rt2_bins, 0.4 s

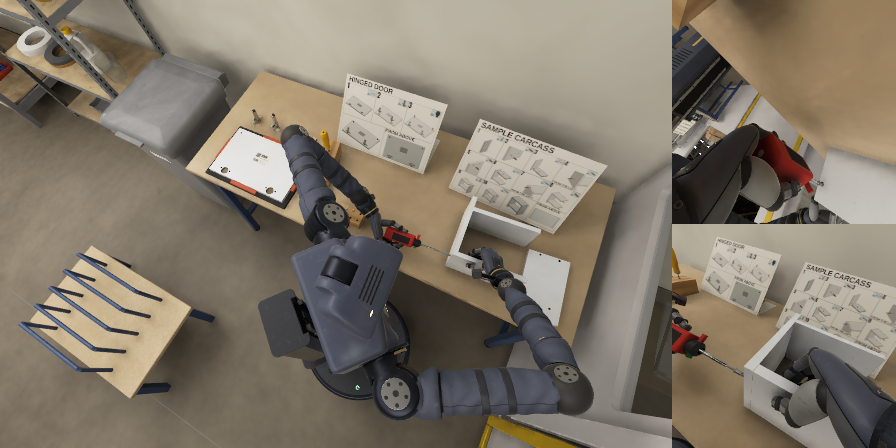R 477 28 112, -27 32 -91, 64 77 8, 9, tips 16 33 124, 21 58 125, 3 56 125, -13 54 121, -28 52 109. L 310 205 97, 70 -71 -1, 56 54 63, 35, tips 18 -22 124, 22 -72 126, 4 -71 125, -12 -65 121, -28 -67 109. Base. Camera 39 -175 1282, 5 41 -91, 92 -37 -11

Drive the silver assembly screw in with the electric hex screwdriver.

0 128 128 128 128 128 128 255 128 128 128 128 128 128 128 128 128 128 128 128 128 128 128 129 127 128 128 128 128 202 128 128 128 128 128 128 128 128 128 128 128 128 128 128 128 128 128 128
